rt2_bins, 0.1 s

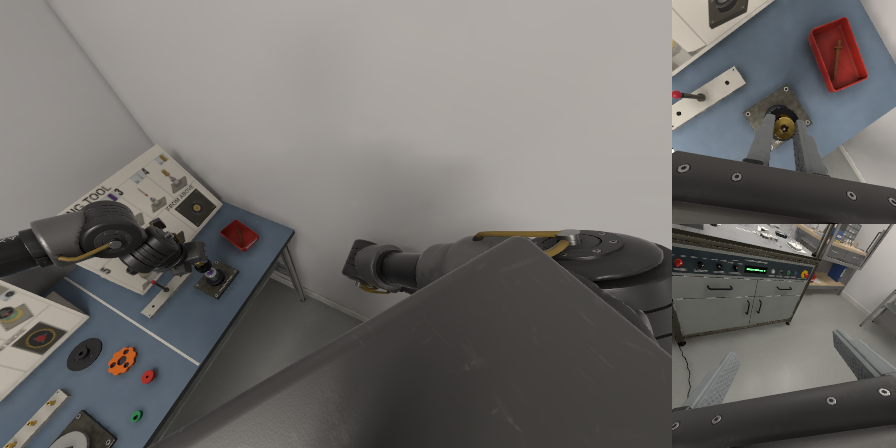R -136 -357 78, -93 4 -36, -16 84 51, 110. L 568 185 143, 37 -5 -93, -14 -99 0, 23. Camera 115 -34 732, 52 -27 -81, -46 -89 0

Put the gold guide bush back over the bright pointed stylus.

0 128 128 128 128 128 128 0 128 128 123 128 128 128 254
